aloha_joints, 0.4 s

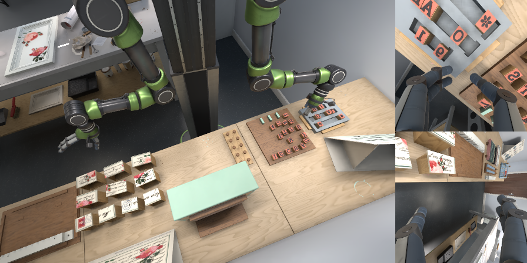R joints 70 -15 125 0 -100 0, 217 -594 1083, 26 -72 -65, 22 -61 76, 126, tips 0 -75 146, 12 74 147, -12 74 147. L joints 86 2 86 27 -108 55, 139 586 919, -9 9 -99, 74 -66 -12, 32, tips 0 25 146, 12 -24 147, -12 -24 147. Torso joints 828. Base. Camera 611 -22 1799, -46 -2 -89, 15 98 -10
[1.506, 0.035, 1.509, 0.470, -1.884, 0.967, 0.25, 0.000, 0.025, 0.146, 0.012, -0.024, 0.147, -0.012, -0.024, 0.147, 1.221, -0.262, 2.185, 0.003, -1.752, 0.002, 1.00, 0.000, -0.075, 0.146, 0.012, 0.074, 0.147, -0.012, 0.074, 0.147, 0.828, 0.000, 0.000, 0.000]

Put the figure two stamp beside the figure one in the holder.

[1.521, -0.143, 1.688, 0.620, -1.742, 1.284, 0.25, 0.000, 0.025, 0.146, 0.012, -0.024, 0.147, -0.012, -0.024, 0.147, 1.221, -0.262, 2.185, 0.003, -1.752, 0.002, 1.00, 0.000, -0.075, 0.146, 0.012, 0.074, 0.147, -0.012, 0.074, 0.147, 0.828, 0.000, 0.000, 0.000]
